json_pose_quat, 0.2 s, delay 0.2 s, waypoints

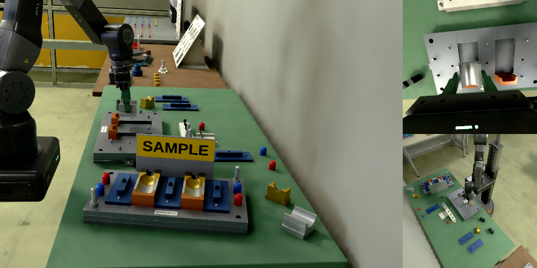R 372 219 961, 12 0 -99, -1 -100 0, 50. Base. Camera 423 -1146 1412, 13 92 -37, 99 -12 6
{"arm": {"position": [0.372, 0.219, 0.961], "rotation": [0.001, 0.998, -0.005, 0.059], "gripper": 0.050}, "base": [0.000, 0.000, 0.000]}

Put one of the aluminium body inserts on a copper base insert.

{"arm": {"position": [0.373, 0.217, 0.958], "gripper": 0.040}}
